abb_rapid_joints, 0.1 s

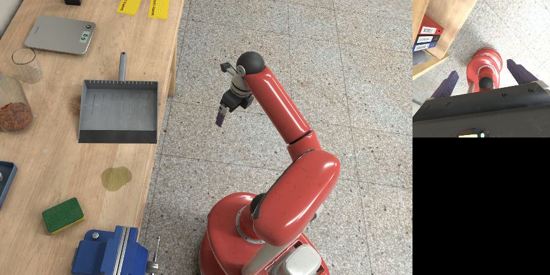R joints -7 -14 -7 85 1 106 -8, 331 -1 934, 5 5 -100, 14 -99 -4, 110. Torso joints 194. Camera -79 560 1857, 35 -40 -85, -63 -77 10
MoveAbsJ [-6.6,-14.3,-6.6,84.7,1.5,106.3,-7.6], vmax, fine, tool0;
g_MoveTo 110.0;
Set_torso [193.9];

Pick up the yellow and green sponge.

MoveAbsJ [-9.7,-15.2,-2.1,84.9,5.0,103.5,-6.0], vmax, fine, tool0;
